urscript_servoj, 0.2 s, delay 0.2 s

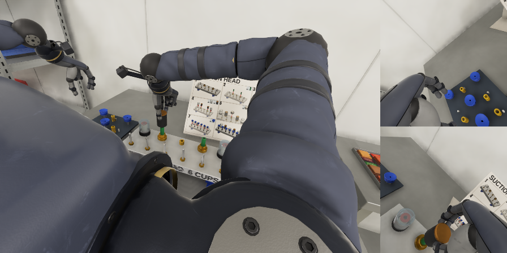R joints 106 12 -105 102 65 -71 89, 525 55 167, 0 -1 -100, 99 16 0, 30, tips 15 24 124, 23 70 125, 7 69 125, -10 43 56, -22 42 51. L joints 126 81 -119 115 76 -63 37, 505 379 207, 0 0 -100, -100 2 0, 54, tips 15 -12 124, 24 -82 125, 6 -81 125, -10 -40 66, -22 -39 59. Torso joints 705. Base. Camera 20 -189 489, 81 21 -55, 30 -95 8
servoj([1.8585, 0.2088, -1.8380, 1.7827, 1.1388, -1.2407, 1.5476]) # right
rq_move(174) # right
set_thumb([0.015, 0.024, 0.124]) # right
set_index([0.023, 0.070, 0.125]) # right
set_middle([0.007, 0.069, 0.125]) # right
set_ring([-0.010, 0.043, 0.056]) # right
set_little([-0.022, 0.042, 0.051]) # right
servoj([2.2005, 1.4111, -2.0810, 2.0128, 1.3343, -1.0983, 0.6423]) # left
rq_move(110) # left
set_thumb([0.015, -0.012, 0.124]) # left
set_index([0.024, -0.082, 0.125]) # left
set_middle([0.006, -0.081, 0.125]) # left
set_ring([-0.010, -0.040, 0.066]) # left
set_little([-0.022, -0.039, 0.059]) # left
set_torso([0.705])
set_base([0.000, 0.000, 0.0000])

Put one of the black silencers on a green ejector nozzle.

servoj([1.8528, 0.2124, -1.8416, 1.7874, 1.1287, -1.2379, 1.5533]) # right
rq_move(214) # right
set_thumb([0.016, 0.041, 0.120]) # right
set_index([0.022, 0.060, 0.122]) # right
set_middle([0.006, 0.060, 0.122]) # right
set_little([-0.021, 0.042, 0.051]) # right
set_ring([-0.010, -0.040, 0.065]) # left
set_base([0.000, 0.000, 0.0003])
